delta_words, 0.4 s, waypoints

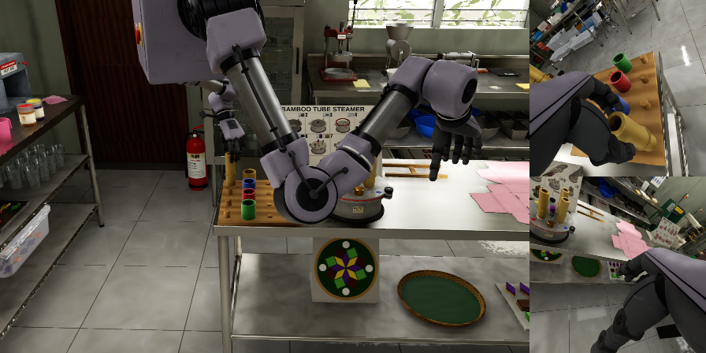R 375 392 888, 0 100 0, 60 0 80, 96, tips 15 -12 123, 26 105 124, 5 106 125, -16 106 122, -40 102 103. L -130 677 1617, 0 100 0, -48 0 88, 50, tips 15 -15 124, 23 -79 125, 5 -80 125, -11 -40 66, -27 -38 60. Base. Camera 806, 0 43 90, 100 0 0

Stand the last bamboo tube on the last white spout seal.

R right 0 tipaway 0t500500500i500500500r500500500 L up 1 near 1 tipaway 0 close 7t500495500i500505500m500504500r500500499l500500500 B500500500
